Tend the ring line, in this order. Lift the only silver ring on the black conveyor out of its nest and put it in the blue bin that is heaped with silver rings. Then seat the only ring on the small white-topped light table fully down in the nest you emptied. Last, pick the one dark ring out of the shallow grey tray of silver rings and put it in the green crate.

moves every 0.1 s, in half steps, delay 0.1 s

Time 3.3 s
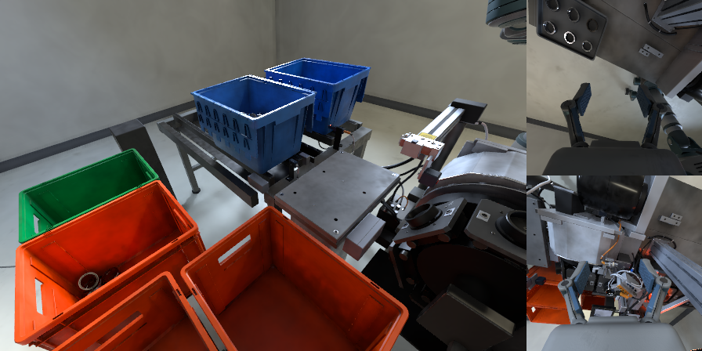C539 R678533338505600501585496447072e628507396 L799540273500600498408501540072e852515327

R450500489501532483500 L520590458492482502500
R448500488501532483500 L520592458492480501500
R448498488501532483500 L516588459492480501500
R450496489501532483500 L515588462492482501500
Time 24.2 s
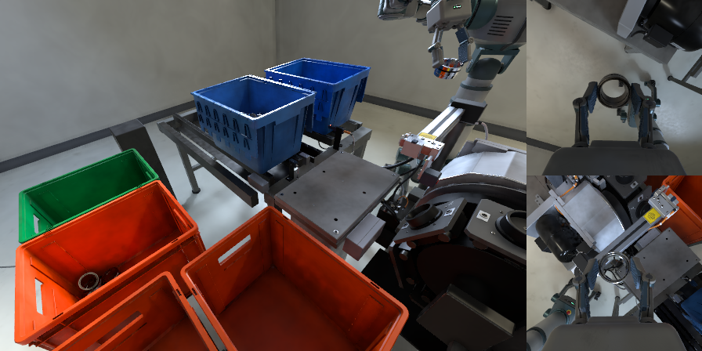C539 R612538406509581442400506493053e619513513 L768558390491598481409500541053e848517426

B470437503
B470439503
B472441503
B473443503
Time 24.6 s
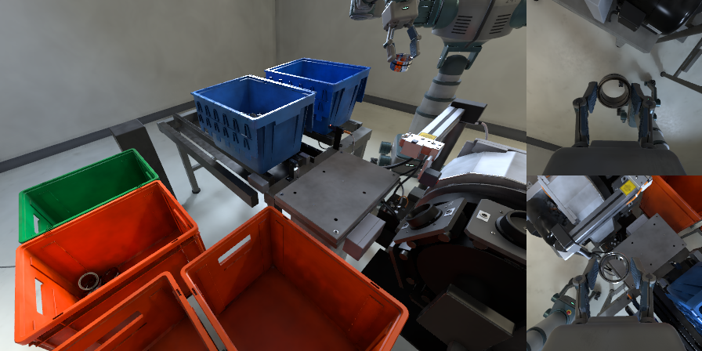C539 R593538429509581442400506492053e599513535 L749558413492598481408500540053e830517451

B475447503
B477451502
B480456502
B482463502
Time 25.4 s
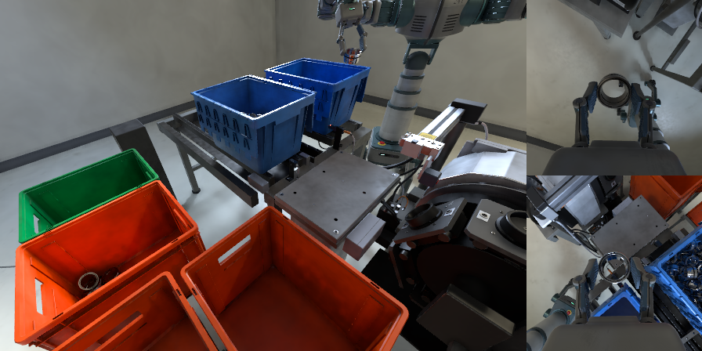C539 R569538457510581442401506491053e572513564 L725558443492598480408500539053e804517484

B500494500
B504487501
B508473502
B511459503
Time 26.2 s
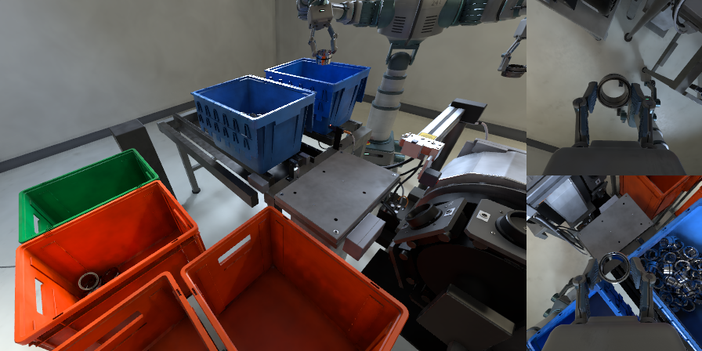C539 R543538459511581443401506490053e547513569 L699558448492598480407500538053e779517488

B513459503
B510470502
B505483501
hold
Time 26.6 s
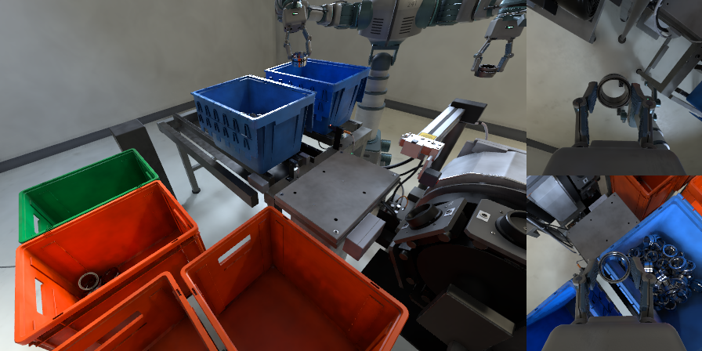C539 R525539460512581443401507489053e528513569 L682558450493598480407501537053e761517492

hold
hold
hold
hold
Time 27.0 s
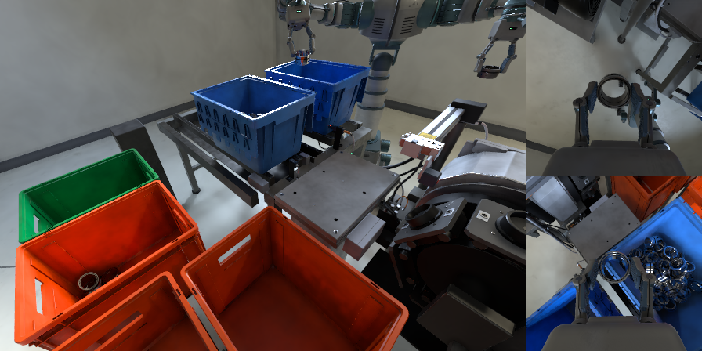C539 R529538459511581443401505489053e527512568 L685559449492598481407499537053e761518493

hold
hold
hold
hold
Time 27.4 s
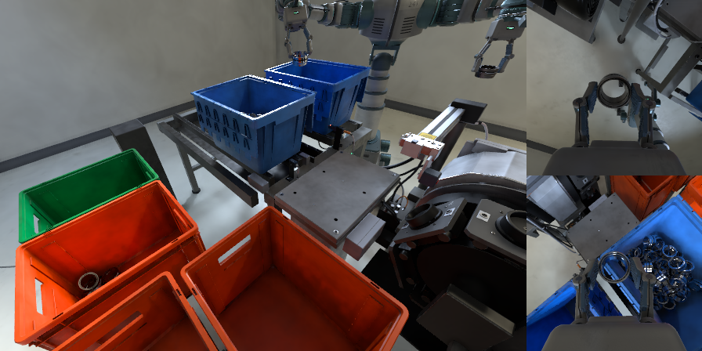C539 R526538460511581443401506489053e526513569 L683558450492598480407500537053e760517493

hold
R492500507502508499500 B500500500
R479506513504514501500
R466510517504520501500
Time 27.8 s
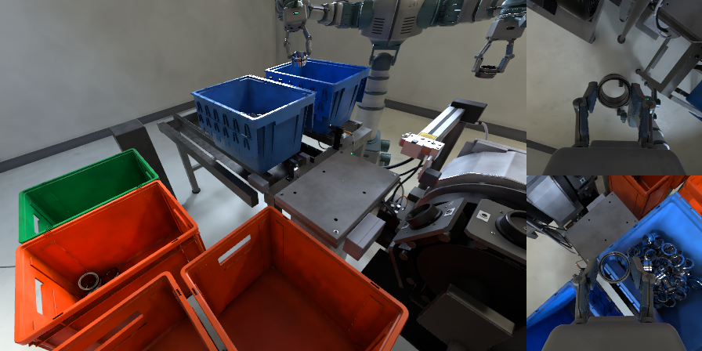C539 R525539460509582443400506493053e526513569 L683558449492598481407500537053e760517493

R459512517506526500500
R454516521506530500500
R450518522509534501500
R447520524509534501500
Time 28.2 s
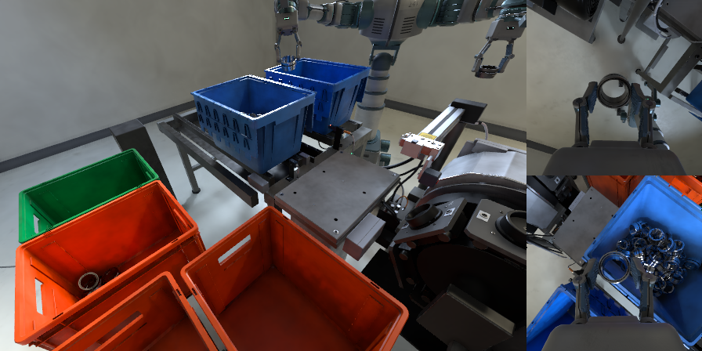C539 R517542463500584446401506510053e525513571 L683558449492598481407500537053e760517493

R449518523509534501500
R451520524509534501500
R453518524509532501500
R457516522507530502500
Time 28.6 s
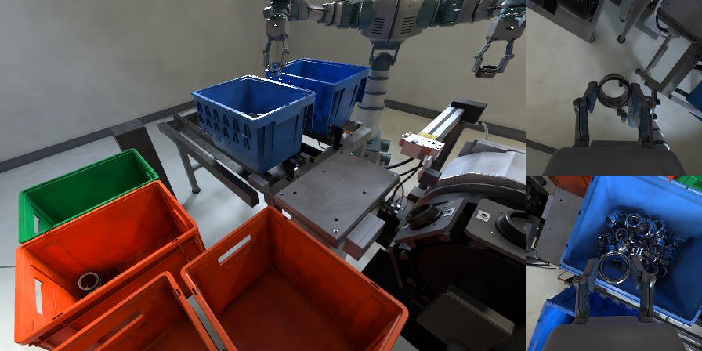C539 R504548468485588455408504539053e525513572 L683558449492598481407500537053e760517493

R460512519506528500500
R465512516506524500500
R471510514504520501500
R477508514504516501500
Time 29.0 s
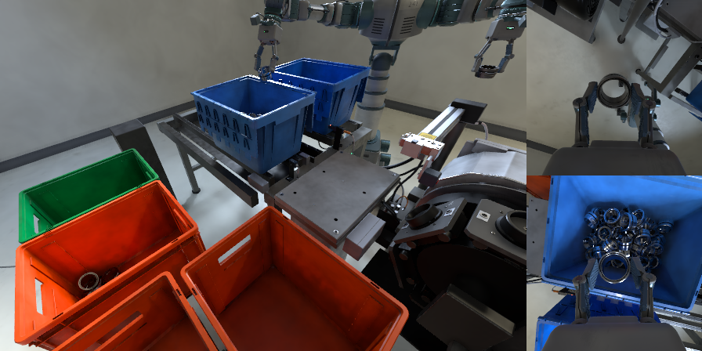C539 R495552471477590463418501557053e526513570 L683558449492598480407500537053e760517493

R481504513504512501500
R490500508503508501500
hold
R501496504
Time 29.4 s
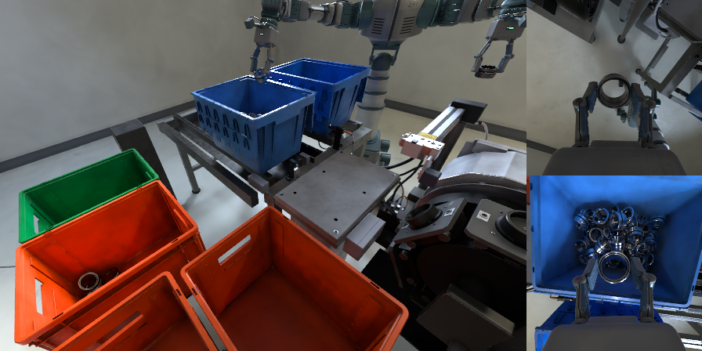C539 R491554473473591468422500563053e527514568 L683558449492598480407500537053e760517493

hold
hold
hold
R497512499
R490530495
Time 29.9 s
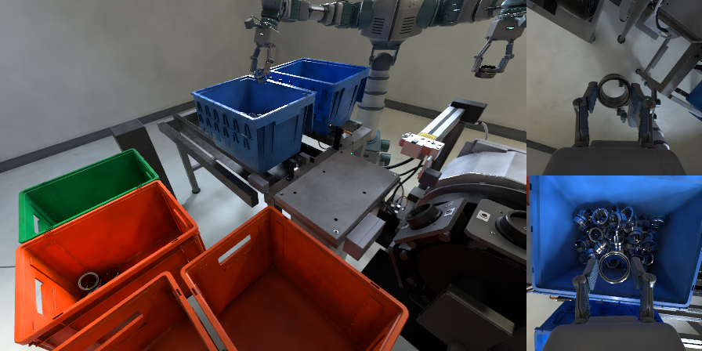C539 R491554473473591468422500563053e527514568 L683558449492598480407500537053e760517493

R484546488
R480554483
R478556484
R479556488
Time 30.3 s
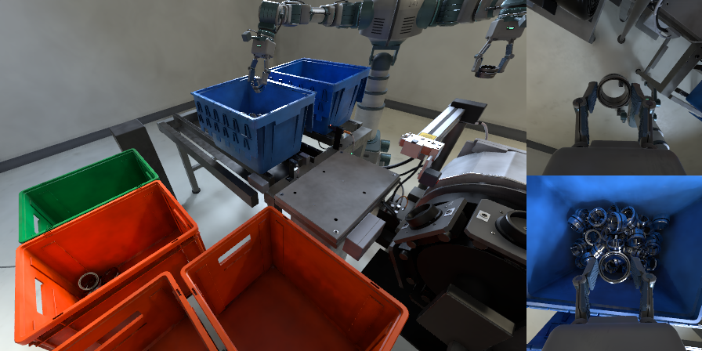C539 R488562471474591468422500563053e528518564 L683558450492598480407500537053e760517493

R485554492
R490550495
R496542499
R500534500
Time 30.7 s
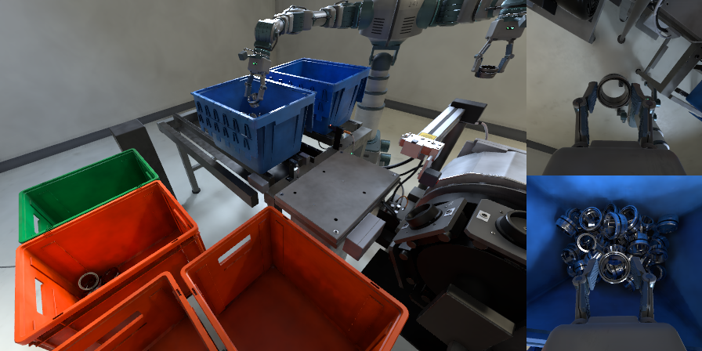C539 R483577467474591468422500563053e531525559 L683558449492598480407500537053e760517493

R501526502
R501518504
R502510506
hold
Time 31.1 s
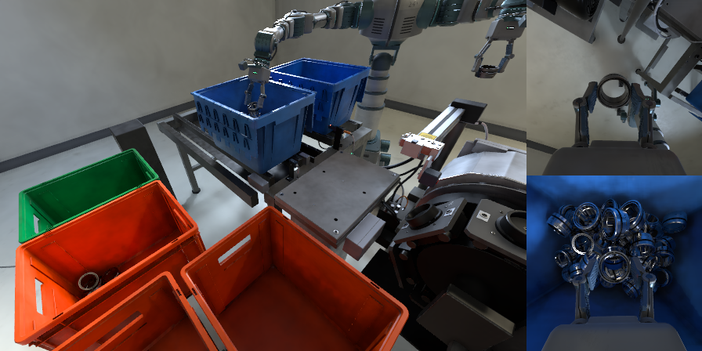C539 R483584467473591467422500563053e532528558 L683558450492598480407500537053e760517493

R501496504500500500490
R503496503500500500490
R503496503500500500490
hold
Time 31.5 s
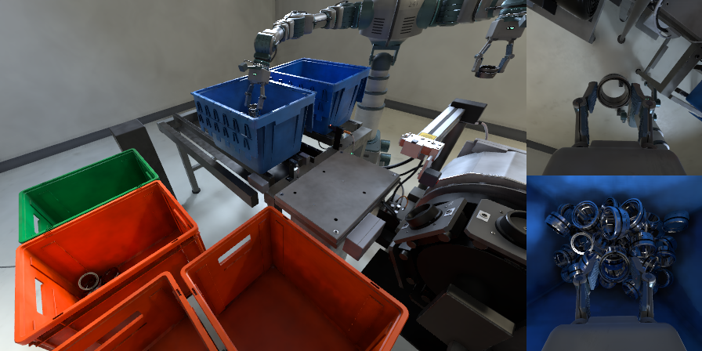C539 R483585467474591467422500563052e532529558 L683558449492598481407500537053e760517493

hold
R501496504500500500520
hold
hold
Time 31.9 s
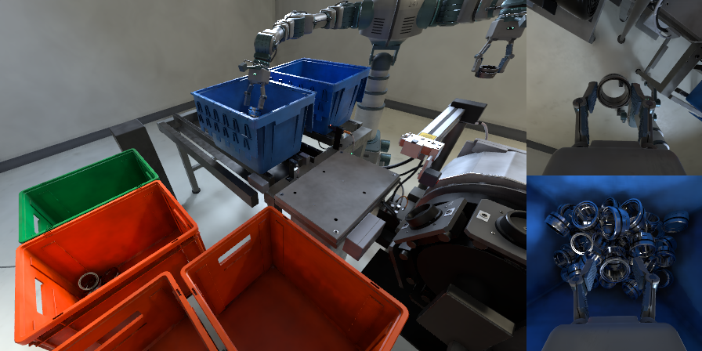C539 R483584467474591467422500563068e532529557 L683558449492598481407500537053e760517493

hold
hold
hold
R504484505
R504464507
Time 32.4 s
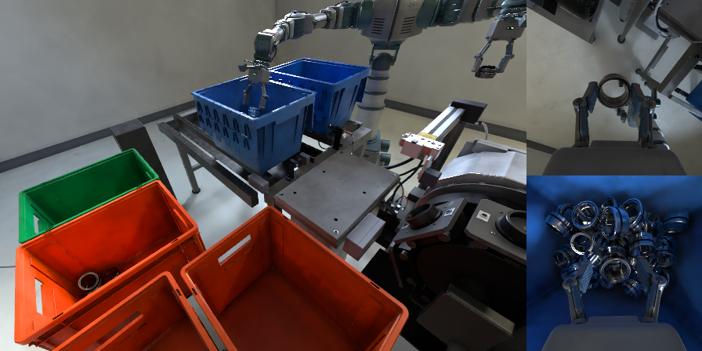C539 R483585467474591467422500563072e532529557 L683558449492598481407500537053e760517493

R505440509
R509422508
R513410506
R513400506
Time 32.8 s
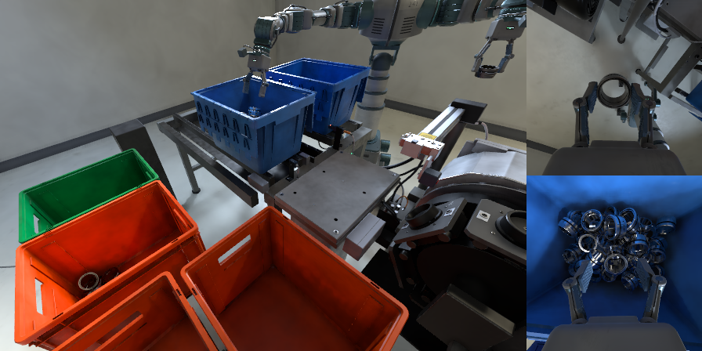C539 R484571468474591467422500563072e530523560 L683558450492598480407500537053e760517493

R514404512497502503500e499454515
R520420523489504512500
R523442531483504518500
R526462534479504519500
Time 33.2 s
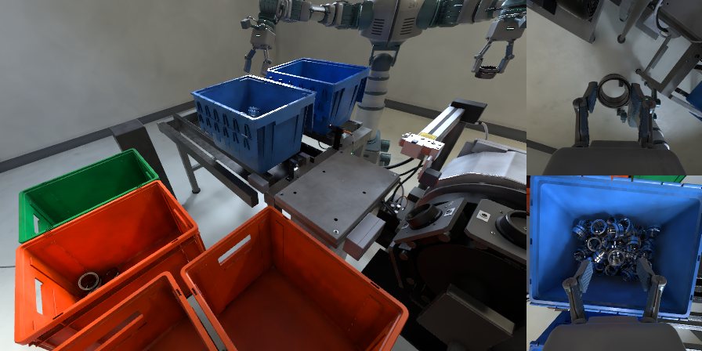C539 R487552471467587463424499564072e527514567 L683558449492598481407500537053e760518493

R529478539476506523500
R531482538474506523500
R531484538474506523500
R531482538476506523500
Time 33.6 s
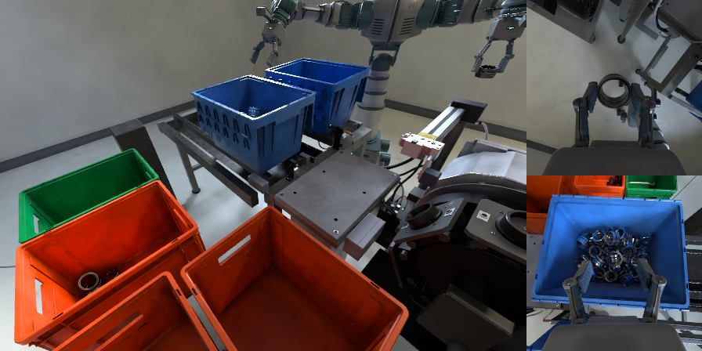C539 R494547479451571450427498568072e520513585 L683558450492598481407500537053e760518493

R530482534476506523500
R527484531477506520500
R524486528481504519500
R523486524482504516500
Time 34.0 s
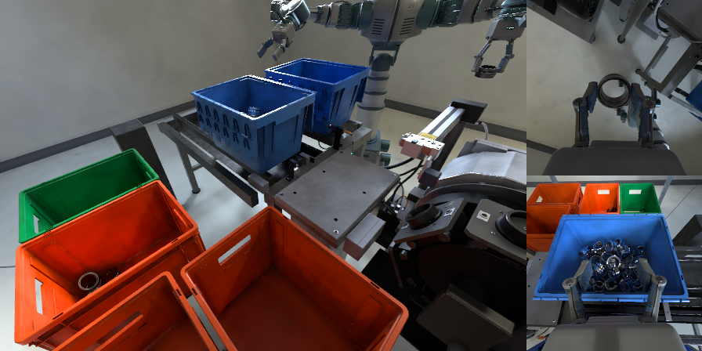C539 R500544486439552441430499571072e518517596 L683558450492598481407500537053e759518492

R521486520484504516500
R517488520487502513500
R511490515490502509500
Re501496497
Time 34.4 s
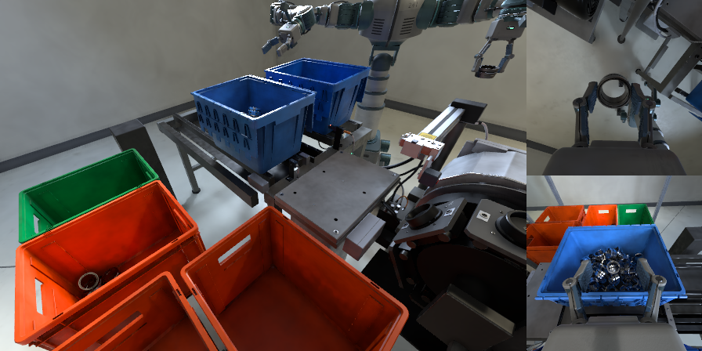C539 R504542490433539437432500573072e517519601 L683558450492598481407500537053e759518492

R503496501
hold
hold
hold
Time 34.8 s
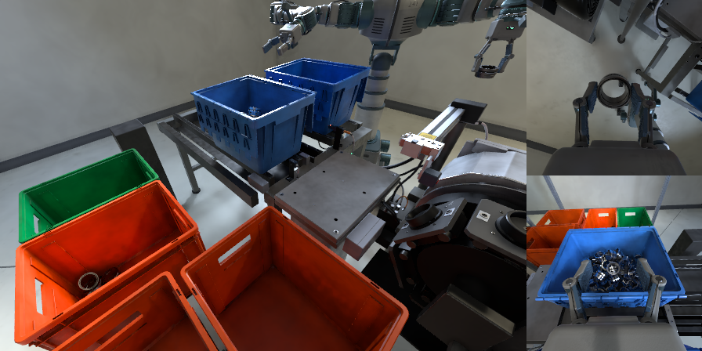C539 R504541491432537437432500573072e517519601 L683558450492598481407500537053e759517493

hold
B498498501
B494494501
B490489502
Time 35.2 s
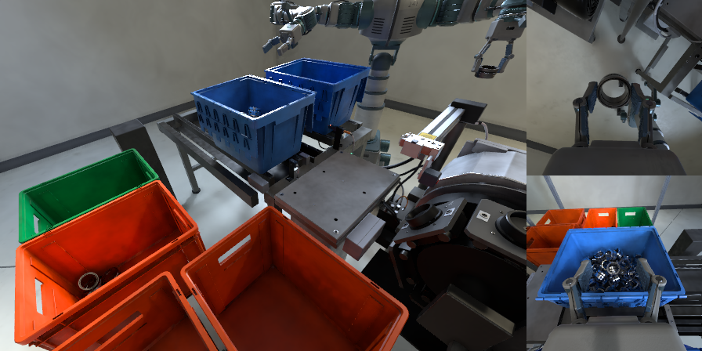C539 R504541491432537437432500573072e517519602 L683559450492598481407500537053e759517493

L496492508 B486484504
B481480505
B477476506
B474472507
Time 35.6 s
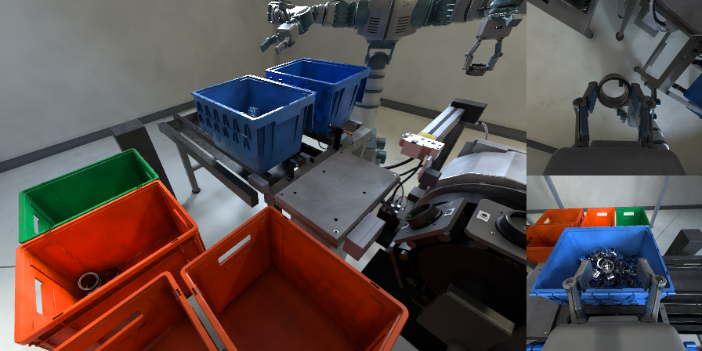C539 R501541498432537436431500573072e513519609 L680558460492598481407500536053e756517502

B471468507
B467465508
B464462509
B461459510
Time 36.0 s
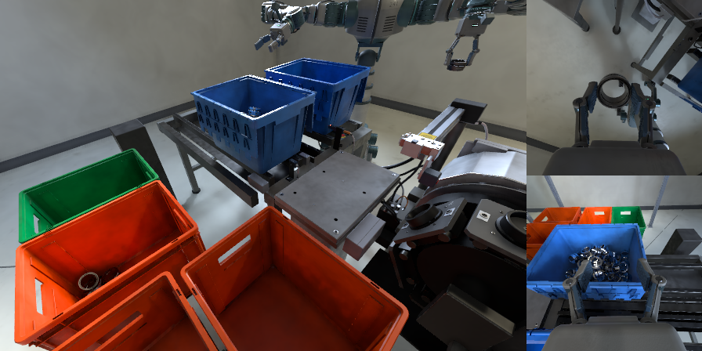C539 R495541512434537435429500571072e505519622 L675558478493598480406500534053e750517521

B459456511
B457453511
B454451511
B453449512
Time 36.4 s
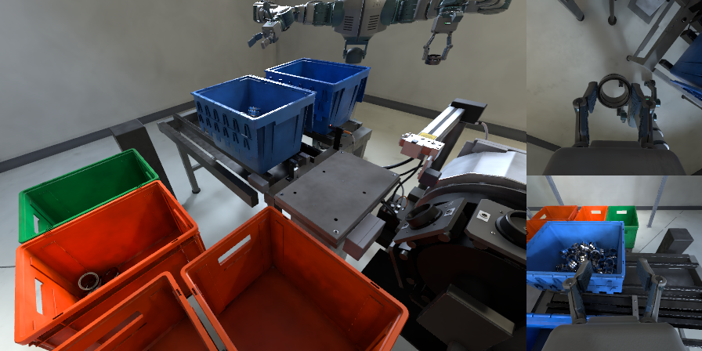C539 R486541531436537432427500569072e493519641 L667558503493598480405500530053e741517548

B452448513
B451448513
B451448512
B451447512
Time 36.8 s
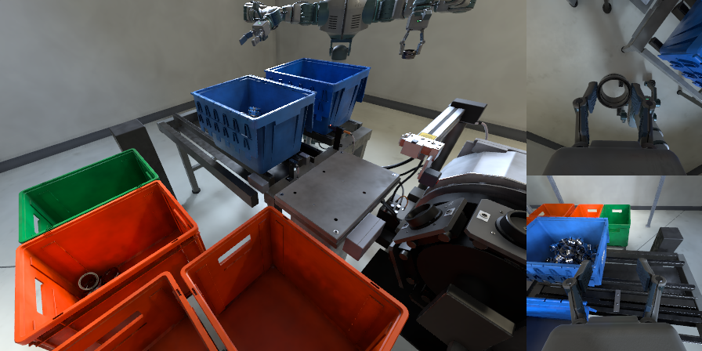C539 R475541553439537430425500566072e478519662 L657558532494598480404500527053e730517579

B451447513
B451447513
B452448512
B454451511
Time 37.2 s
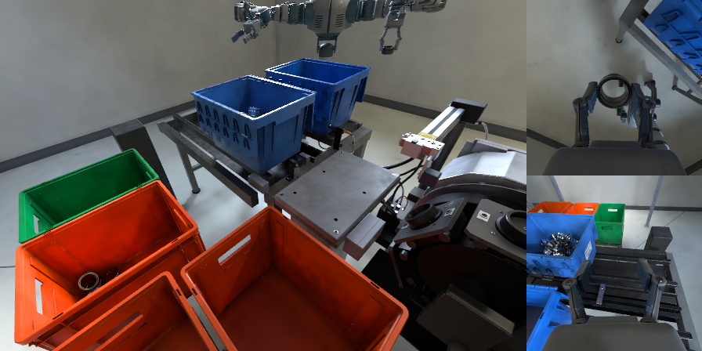C539 R463541575442537428422500563072e461519684 L646558561495598480403500523053e717517611

B456453511
B458454511
B460457510
B462460510
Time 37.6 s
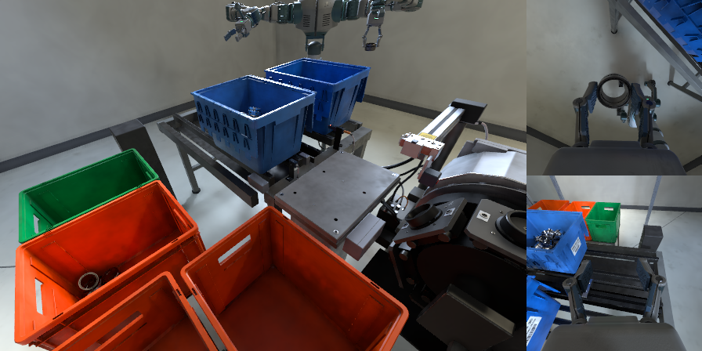C539 R451541594444537426420500560072e446519703 L634558586496598479402500520053e703517639

B465463509
B469466508
B472470507
B475474506
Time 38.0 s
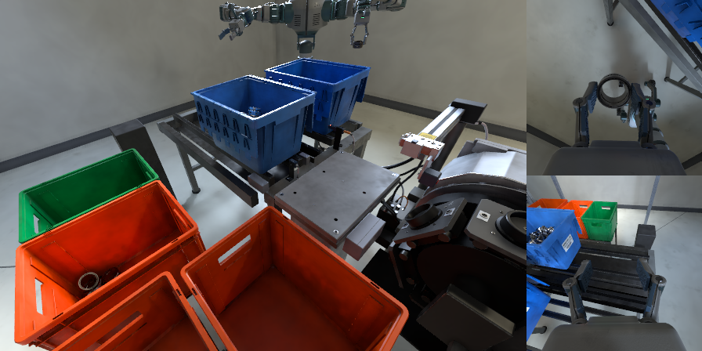C539 R441541608446537424418500558072e433519718 L625558605497598479401500517053e693517660

B479478505
B484482504
B488486503
B492491502
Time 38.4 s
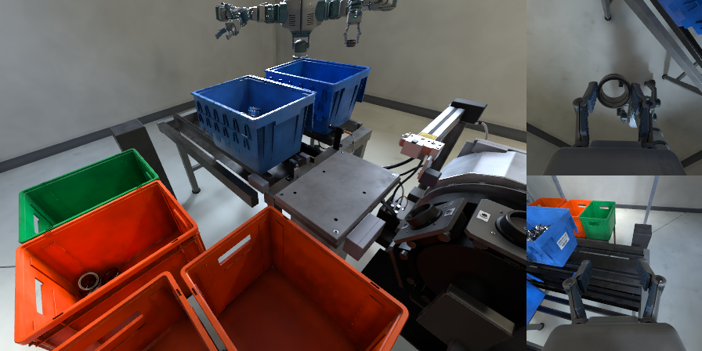C539 R436541616447537423418500557072e425519726 L620558615497598479401500516053e686517674

B496496502
B497497502
B495493505
B491485510
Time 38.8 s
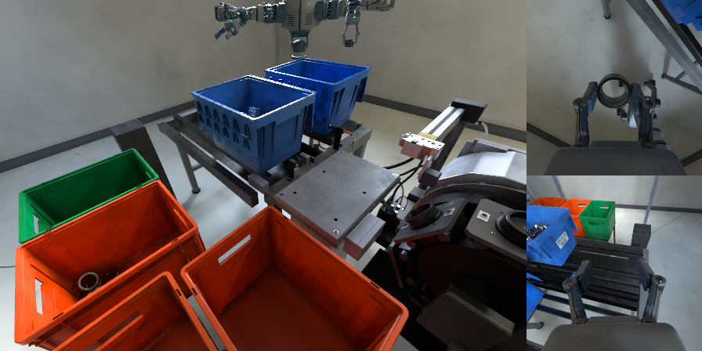C539 R435542617448537423417500556072e423519728 L619558618497598479401500515053e684517677

B486476514
B481468519
B477462523
B474457527
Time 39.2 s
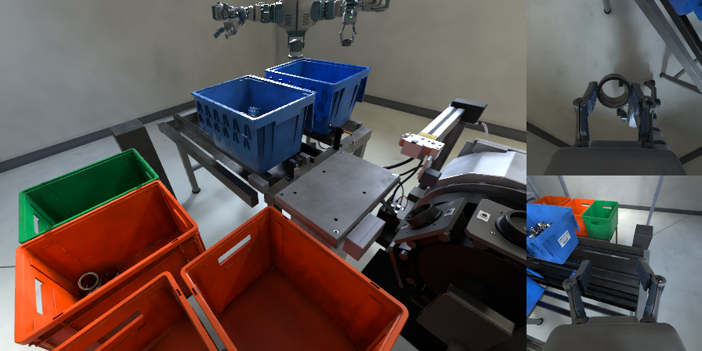C539 R433541620452537421415499552072e416519730 L616559629497598479401500510053e678517689

B471453531
B468449533
B467445535
B466443536
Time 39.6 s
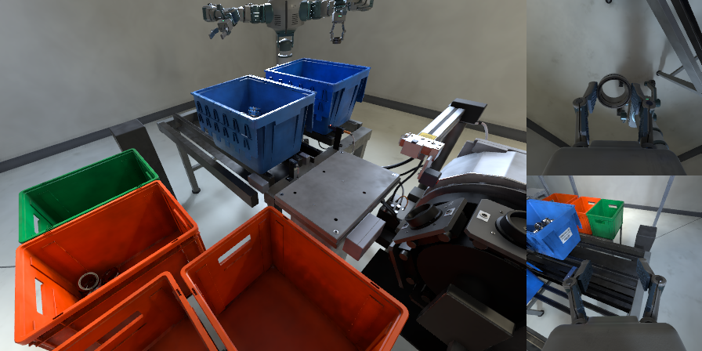C539 R427541623458537417411500545072e399519732 L608558648500598479400500502053e664517715

B465442537
B465441537
B465442536
B466445535
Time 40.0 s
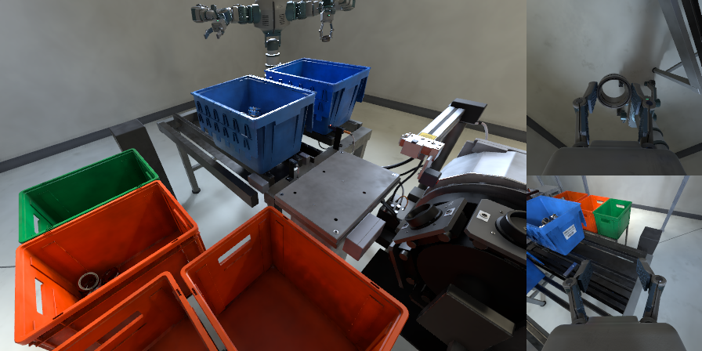C539 R419541627468537413406500534072e380519732 L597558672502598479400500490053e645517745

B469448533
B471452530
B474457527
B478463523
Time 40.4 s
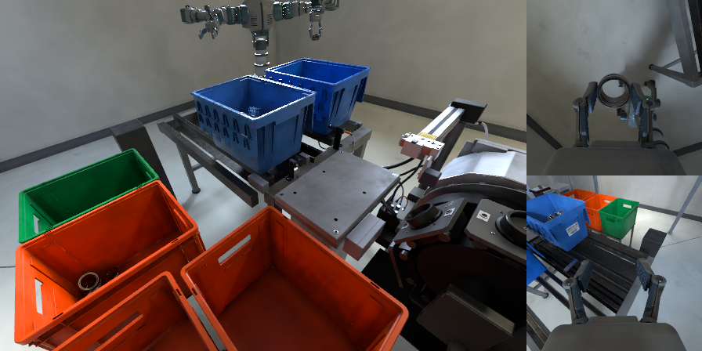C539 R410542630478537410403500524072e362519730 L582558695505598479402500479053e624517771

B482470519
B485477515
B490485510
B495492505
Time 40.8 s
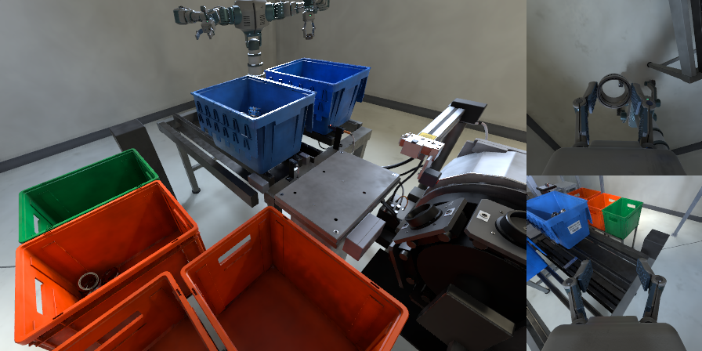C539 R406542631483537409402500518072e351519728 L573558705506598480403500474053e611517785

B499496502
B500491505
B499482511
B498472517
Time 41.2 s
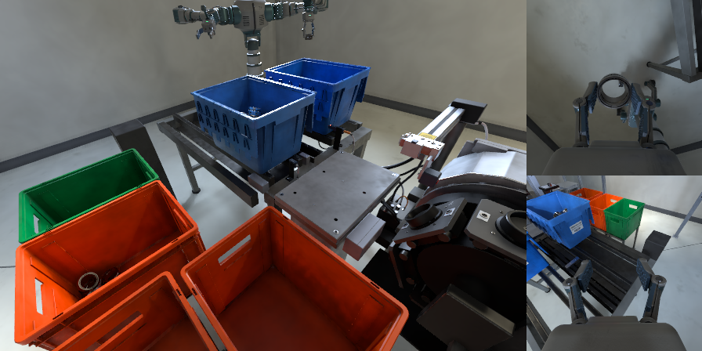C539 R407541630484537408401499516072e349519726 L574559707505598480404499472053e608517788

B498464521
B498456526
B497450531
B497445534
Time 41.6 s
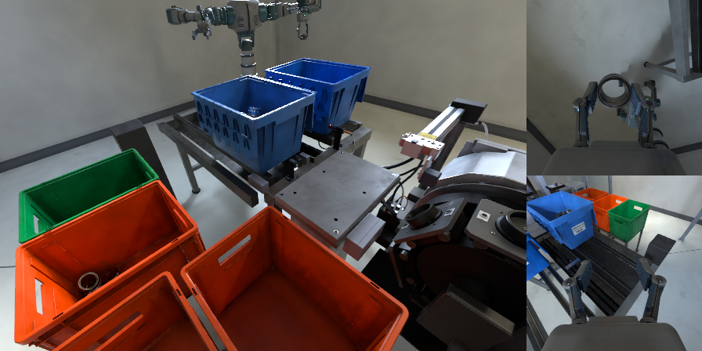C539 R402541623491537408400500510072e339519717 L563558711507598480406500466053e593517792

B497441537
B497437540
B497434541
B498432542
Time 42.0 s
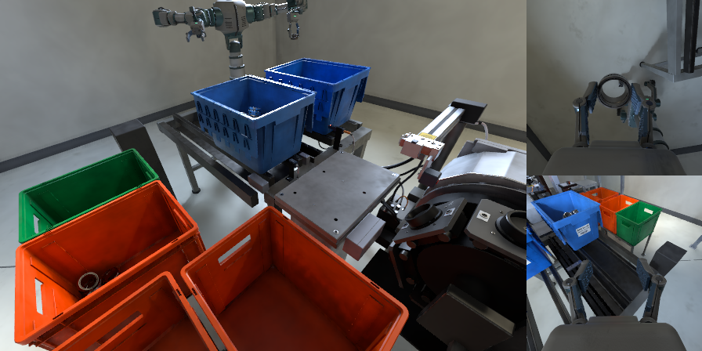C539 R398541612500537407400500500072e325519696 L549558716509598481410500457053e569517800

B498431543
B497432542
B497435540
B497438538
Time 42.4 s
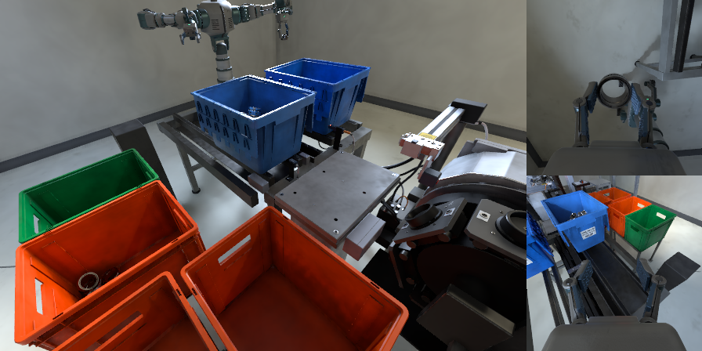C539 R395542595514537408401500485072e312519671 L529558719512598483417500444053e540517807

B497442536
B497447533
B498454528
B498461524
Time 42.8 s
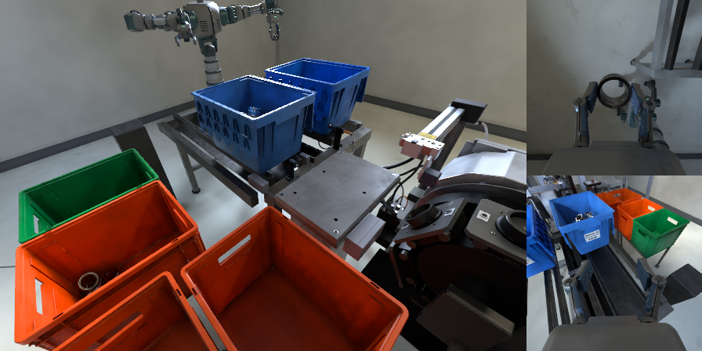C539 R393542582524537410403500475072e303519648 L513558720514598484424500435053e515517809

B498469519
B499478514
B499487508
hold
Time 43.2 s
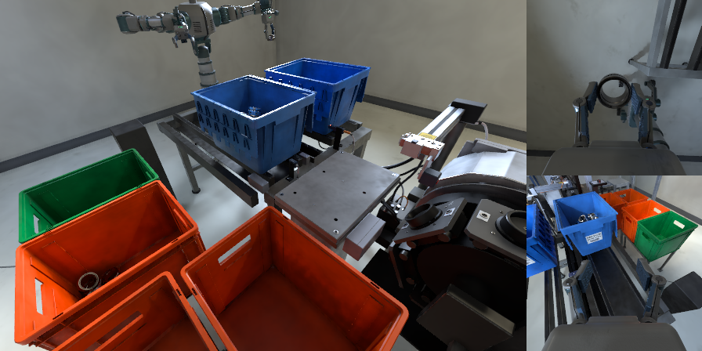C539 R393542575528537412405500469072e300519635 L506558720515598485427501431053e501517809

B499497501
B499493502
B498487503
B496481504
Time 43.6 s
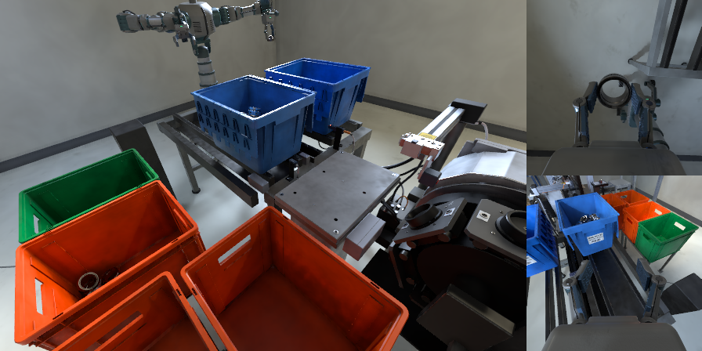C539 R394541576529537412405499469072e298519633 L506559721514598485428500431053e498517809

B495476505
B494471506
B494468508
B493464509
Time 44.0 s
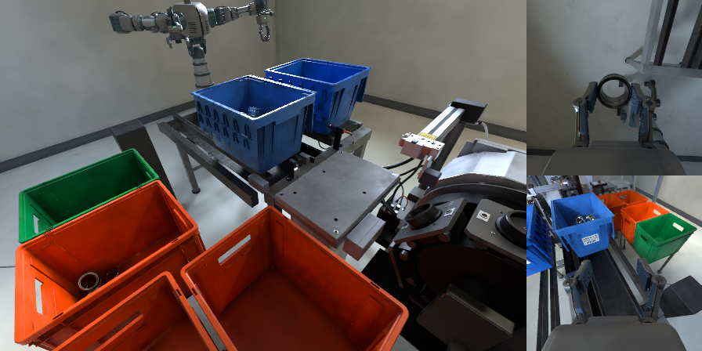C539 R388541571530537412405500468072e291519627 L497558717515598485429500430053e489517804

B492460509
B491455510
B490451512
B489447513
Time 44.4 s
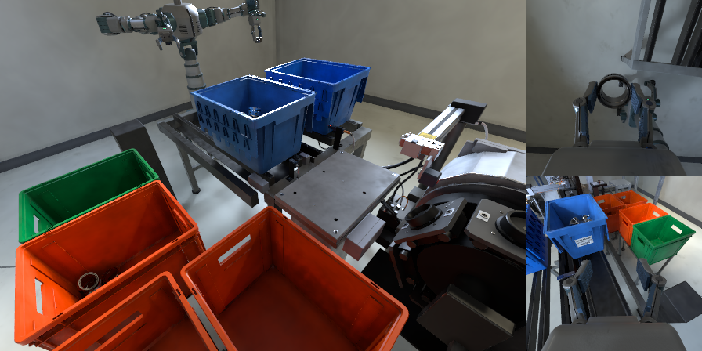C539 R378541562532537413406500465072e279519615 L483558711515598485431500428053e472517798

B489444513
B488441513
B488438514
B488436515
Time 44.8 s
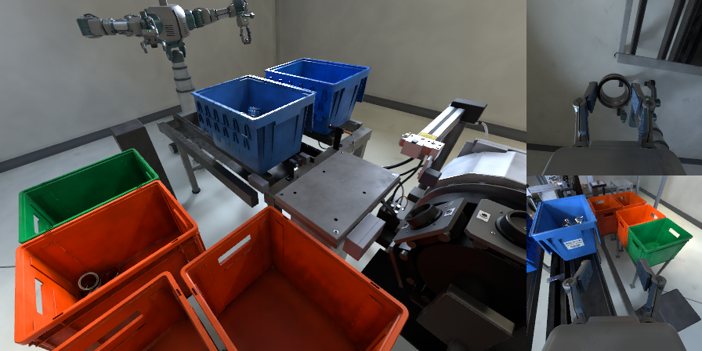C539 R365541549536537414408500461072e264519599 L464558703516598486434500425053e450517789

B487433516
B486432516
B486430516
B486429516
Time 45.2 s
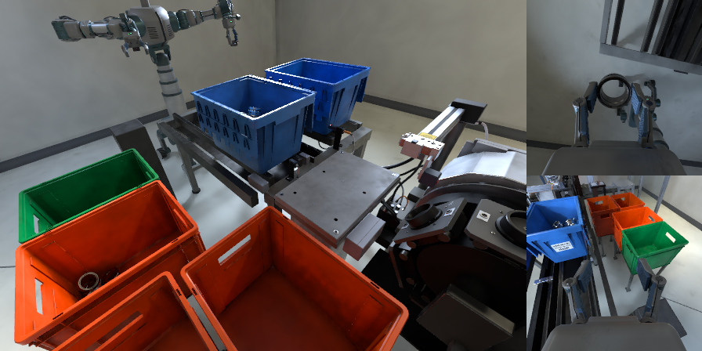C539 R348541531540537416410500456072e247519578 L438558690516598487438500422053e423517777

B486428517
B486428517
B486428517
B486428517
